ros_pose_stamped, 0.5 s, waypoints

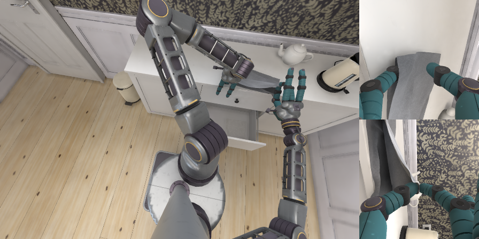R 478 703 970, -15 99 0, 0 0 100, 0, tips 0 -17 230, 37 142 224, 0 10 231, -37 124 232. L 159 806 915, -1 63 -78, 0 78 63, 33, tips 0 32 232, 37 -159 211, 0 -30 234, -37 -164 206. Camera -38 62 1734, -7 36 -93, 98 19 0
right_pose: {position: {x: 0.4781, y: 0.7025, z: 0.9697}, orientation: {x: 0.052, y: -0.705, z: -0.705, w: 0.055}}
right_gripper: {position: 0.0000}
right_thumb: {thumb_x: 0.0000, thumb_y: -0.0170, thumb_z: 0.2296}
right_index: {index_x: 0.0368, index_y: 0.1420, index_z: 0.2243}
right_middle: {middle_x: 0.0000, middle_y: 0.0104, middle_z: 0.2306}
right_ring: {ring_x: -0.0368, ring_y: 0.1245, ring_z: 0.2324}
left_pose: {position: {x: 0.1589, y: 0.8064, z: 0.9151}, orientation: {x: 0.001, y: -0.943, z: -0.332, w: 0.005}}
left_gripper: {position: 0.0332}
left_thumb: {thumb_x: 0.0000, thumb_y: 0.0320, thumb_z: 0.2318}
left_index: {index_x: 0.0368, index_y: -0.1592, index_z: 0.2111}
left_middle: {middle_x: 0.0000, middle_y: -0.0295, middle_z: 0.2344}
left_ring: {ring_x: -0.0368, ring_y: -0.1643, ring_z: 0.2063}

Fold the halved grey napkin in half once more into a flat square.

right_pose: {position: {x: 0.4781, y: 0.7026, z: 0.9696}, orientation: {x: 0.052, y: -0.705, z: -0.705, w: 0.055}}
right_thumb: {thumb_x: 0.0000, thumb_y: -0.0101, thumb_z: 0.2267}
right_index: {index_x: 0.0369, index_y: 0.1423, index_z: 0.2239}
right_middle: {middle_x: 0.0000, middle_y: 0.0012, middle_z: 0.2269}
right_ring: {ring_x: -0.0369, ring_y: 0.1247, ring_z: 0.2320}
left_pose: {position: {x: 0.1535, y: 0.8070, z: 0.9151}, orientation: {x: 0.001, y: -0.943, z: -0.332, w: 0.006}}
left_gripper: {position: 0.0341}
left_thumb: {thumb_x: 0.0000, thumb_y: 0.0323, thumb_z: 0.2318}
left_index: {index_x: 0.0369, index_y: -0.1649, index_z: 0.2056}
left_middle: {middle_x: 0.0000, middle_y: -0.0300, middle_z: 0.2344}
left_ring: {ring_x: -0.0369, ring_y: -0.1637, ring_z: 0.2070}
